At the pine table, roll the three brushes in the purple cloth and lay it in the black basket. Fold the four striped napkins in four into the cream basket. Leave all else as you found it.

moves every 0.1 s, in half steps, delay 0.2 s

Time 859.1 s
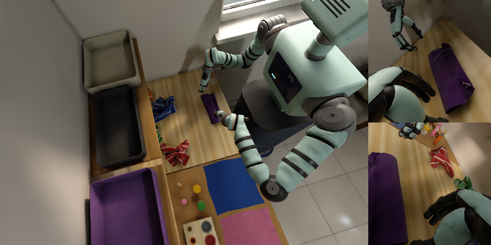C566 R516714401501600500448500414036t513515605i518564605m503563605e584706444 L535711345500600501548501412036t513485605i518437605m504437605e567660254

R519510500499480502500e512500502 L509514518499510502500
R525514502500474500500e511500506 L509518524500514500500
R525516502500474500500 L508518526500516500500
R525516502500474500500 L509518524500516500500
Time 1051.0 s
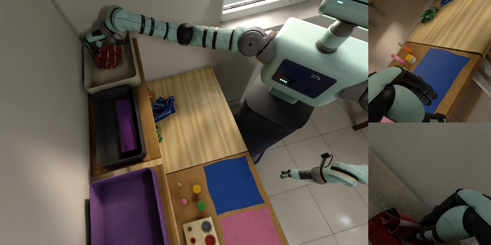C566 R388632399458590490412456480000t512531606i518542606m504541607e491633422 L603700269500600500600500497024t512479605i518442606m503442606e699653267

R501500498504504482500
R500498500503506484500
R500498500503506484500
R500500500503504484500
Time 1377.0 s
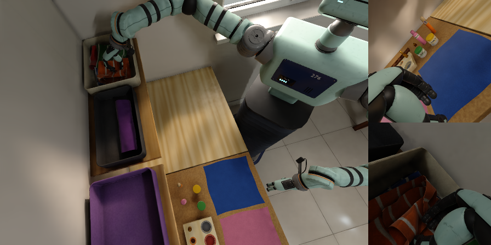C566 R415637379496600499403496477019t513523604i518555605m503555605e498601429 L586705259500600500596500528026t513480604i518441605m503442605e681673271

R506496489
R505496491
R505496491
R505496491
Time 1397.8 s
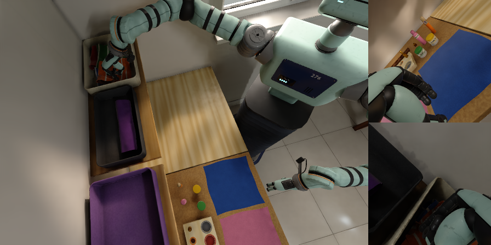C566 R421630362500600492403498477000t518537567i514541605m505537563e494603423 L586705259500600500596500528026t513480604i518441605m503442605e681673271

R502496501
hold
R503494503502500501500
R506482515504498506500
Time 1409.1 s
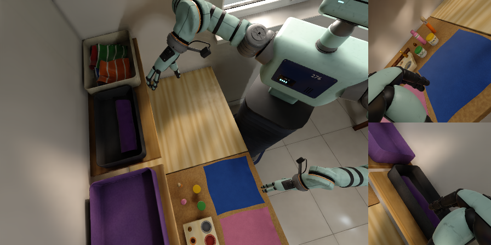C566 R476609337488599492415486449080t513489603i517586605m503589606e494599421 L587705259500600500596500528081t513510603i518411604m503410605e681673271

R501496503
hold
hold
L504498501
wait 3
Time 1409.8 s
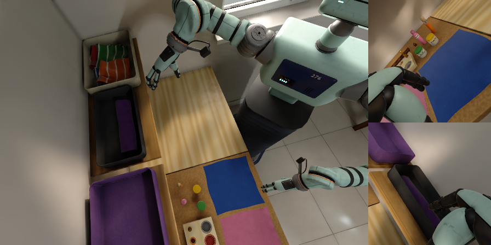C566 R476609337488599492415486449080t513489603i517586605m503589606e494599421 L587705259500600500596500528081t513510603i518411604m503410605e681673271

hold
hold
hold
hold
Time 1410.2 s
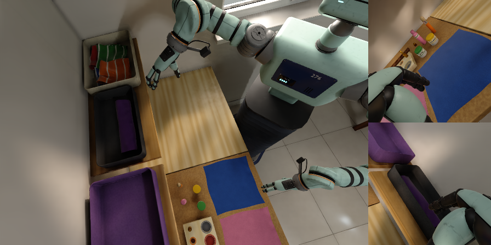C566 R476609337488599492415486449080t513489603i517586605m503589606e494599421 L587705259500600500596500528081t513510603i518411604m503410605e682673271

hold
hold
hold
hold
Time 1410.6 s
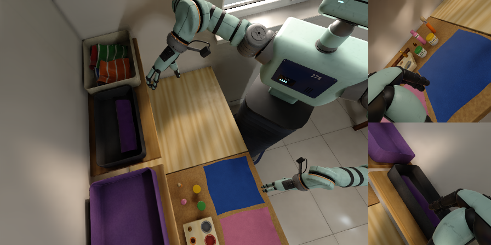C566 R476609337488599492415486449080t513489603i517586605m503589606e494599421 L587705259500600500596500528081t513510603i518411604m503410605e682673271

done
